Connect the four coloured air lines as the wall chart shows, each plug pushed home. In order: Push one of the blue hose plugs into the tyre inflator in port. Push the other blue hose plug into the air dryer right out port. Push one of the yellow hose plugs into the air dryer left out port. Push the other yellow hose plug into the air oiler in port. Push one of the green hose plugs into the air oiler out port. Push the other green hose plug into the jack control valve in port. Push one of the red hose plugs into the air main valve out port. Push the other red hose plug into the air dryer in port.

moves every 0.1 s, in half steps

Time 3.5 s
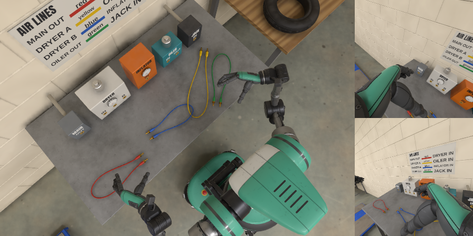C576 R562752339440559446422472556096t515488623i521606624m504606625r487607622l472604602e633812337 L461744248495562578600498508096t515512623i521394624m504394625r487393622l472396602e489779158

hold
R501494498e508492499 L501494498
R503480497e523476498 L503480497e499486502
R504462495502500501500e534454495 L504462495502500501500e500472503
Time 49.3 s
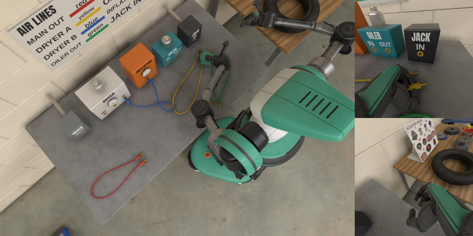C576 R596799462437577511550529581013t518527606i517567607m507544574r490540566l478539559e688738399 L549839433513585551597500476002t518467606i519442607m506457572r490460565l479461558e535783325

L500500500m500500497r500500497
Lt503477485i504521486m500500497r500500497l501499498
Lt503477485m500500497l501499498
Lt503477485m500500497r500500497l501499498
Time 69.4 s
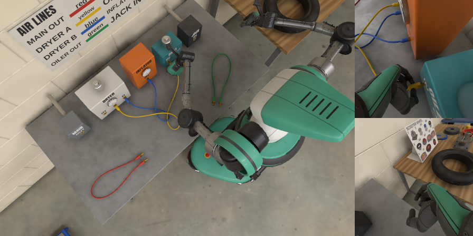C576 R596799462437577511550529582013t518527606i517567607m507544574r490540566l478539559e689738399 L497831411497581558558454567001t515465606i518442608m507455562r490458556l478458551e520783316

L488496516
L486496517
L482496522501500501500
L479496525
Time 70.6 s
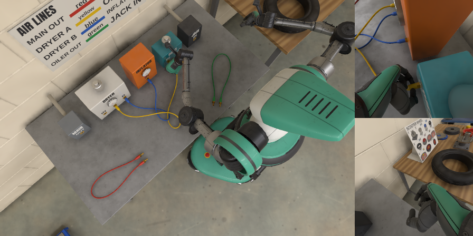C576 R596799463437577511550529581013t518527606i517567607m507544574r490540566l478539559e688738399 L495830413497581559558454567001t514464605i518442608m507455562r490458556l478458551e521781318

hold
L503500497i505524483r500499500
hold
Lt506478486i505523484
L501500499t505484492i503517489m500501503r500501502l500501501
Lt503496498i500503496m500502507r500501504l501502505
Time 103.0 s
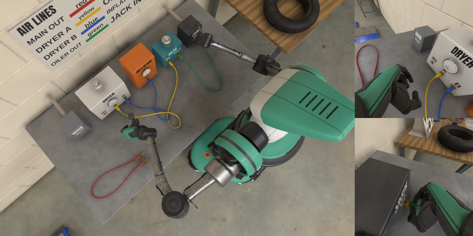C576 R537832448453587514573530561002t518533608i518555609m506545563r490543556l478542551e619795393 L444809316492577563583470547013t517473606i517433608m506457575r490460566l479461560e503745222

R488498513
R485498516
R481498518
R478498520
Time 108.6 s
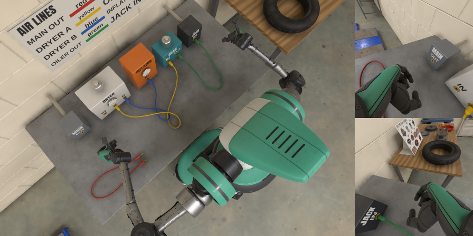C576 R571799436443578526570529565013t517527606i517567608m506543574r490540566l479539559e649787365 L416810289493577563583470547013t517473606i517433608m506457575r490460566l479461560e476745195

hold
hold
hold
hold
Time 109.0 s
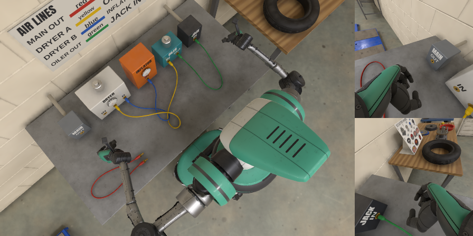C576 R572799436442578526570530565013t517527606i517567608m506543574r490540566l479539559e648787364 L417809289492577563583471547013t517473606i517433608m506457575r490460566l479461560e475745195

hold
hold
hold
hold
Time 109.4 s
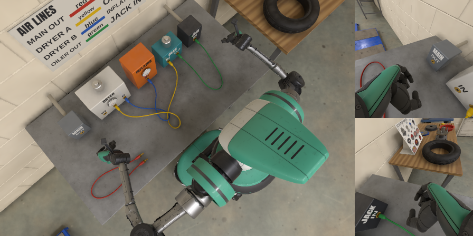C576 R571799436443578526570530565013t517527606i517567608m506543574r490540566l479539559e648787364 L416809289492577563583470547013t517473606i517433608m506457575r490460566l479461560e475745194

hold
L500500503
L500498508499502501500
L503494517499506501500
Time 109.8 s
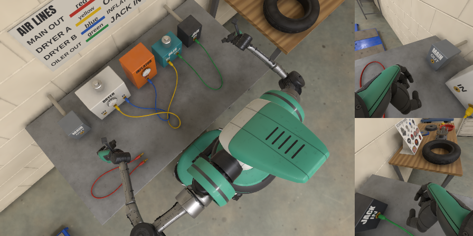C576 R572799436443578526570530565013t517527606i517567608m506543574r490540566l479539559e648787364 L416809290492578563584471547013t517473606i517433608m506457575r490460566l479461560e475745195

L508492527497508503500
L509492534499510504500
L512490539499512504500
L514490541500512503500e491516519
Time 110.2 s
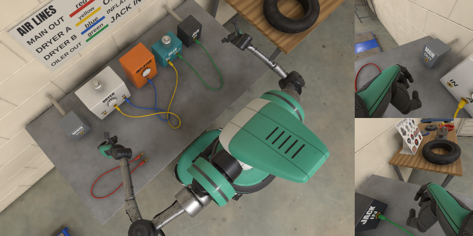C576 R572799436443578526570530565013t517527606i517567608m506543574r490540566l479539559e648787364 L418807296495578562587473541013t517473606i517433608m506457575r490460566l479461560e472747198

L515492542500512503500e492526517
L518496542500510503500e493538516
L518492539501508501500e495540517
L515492534503508500500e499542513
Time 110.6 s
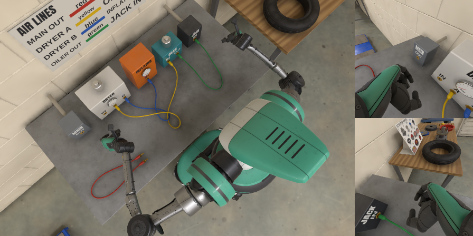C576 R572799436443578526570530565013t517527606i517567608m506543574r490540566l479539559e648787364 L422806304498578562590475534013t517473606i517433608m506457575r490460566l479461560e471754202

L511494524e503544508
L505498513503502500500e509546505
L500500500504498498500e514548500
L493502487504494498500e520546494
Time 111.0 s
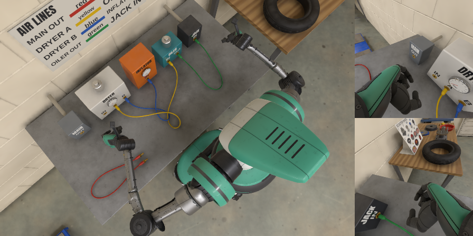C576 R572799436443578526570530565013t517527606i517567608m506543574r490540566l479539559e648787364 L423805308500577564591473532013t517473606i517433608m506457575r490460566l479461560e472763203

L489504476503492497500e522544491
L485506466501490499500e525540488
L482510458500488497500e528538485
L482510452499488499500e529532484
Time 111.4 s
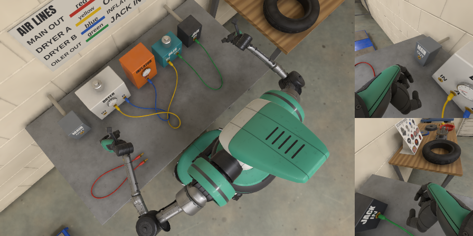C576 R572799436443578526570530565013t517527606i517567608m506543574r490540566l479539559e648787364 L420807301498576565588471537013t517473606i517433608m506457575r490460566l479461560e477771200

L483508451499488499500e526526484
L484508452499488499500e524520484
L486508459499490499500e519516488
L489506471499492499500e515512492
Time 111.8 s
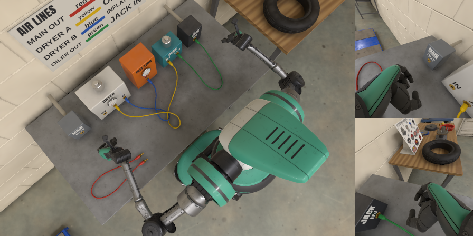C576 R572799436443578526570530565013t517527606i517567608m506543574r490540566l479539559e648787364 L417809291493576564584470544013t517473606i517433608m506457575r490460566l479461560e483776197

L494504480
L498502490497498500500
hold
hold
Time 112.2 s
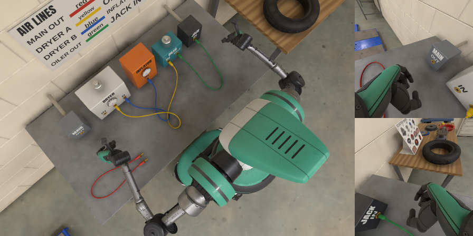C576 R572799436443578526570530565013t517527606i517567608m506543574r490540566l479539559e648787364 L416810288492577563583470547013t517473606i517433608m506457575r490460566l479461560e484776196

L517504491500506500500
L535510478499516501500
L546514469497534506500
L549514466493552510500
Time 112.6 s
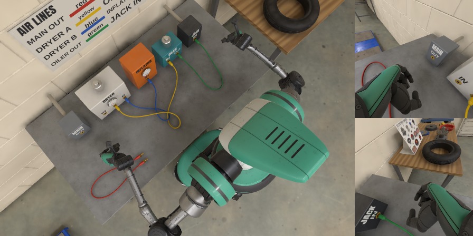C576 R572799436443578526570530565013t517527606i517567608m506543574r490540566l479539559e648787364 L422811285499578563589472536013t517473606i517433608m506457575r490460566l479461560e490777191

L550516465493564513500
L551516466495570514500
L550518465498572514500
L550518465499572516500
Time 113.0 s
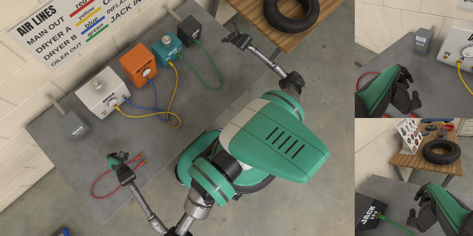C576 R572799436443578526570530565013t517527606i517567608m506543574r490540566l479539559e648787364 L433815278520581555598482491012t517473606i517433608m506457575r490460566l479461560e502777182

L549518466499572516500
L549520466502572516500
L547522467503570514500
L547528470505566513500
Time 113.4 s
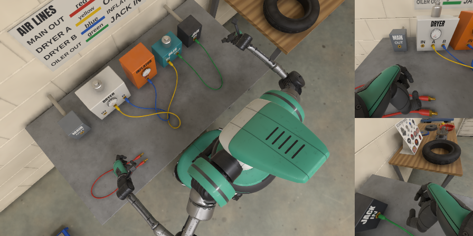C576 R572799436443578526570530565013t517527606i517567608m506543574r490540566l479539559e648787364 L444819270535584542583493444012t517473606i517433608m506457575r490460566l479461560e509775179

L543534475505556510500
L538542478504544507500
L528542482502526504500
L518536487
